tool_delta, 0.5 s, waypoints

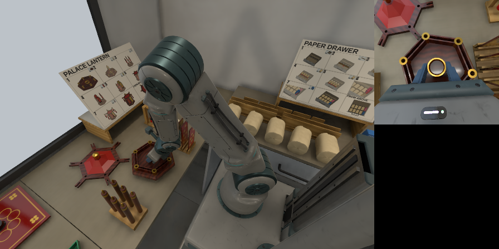R -154 672 479, -46 85 26, 50 0 86, 46. Base. Camera 1525, 1 70 72, 100 -1 0

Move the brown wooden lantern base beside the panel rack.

R495501504499500500490 B500500500
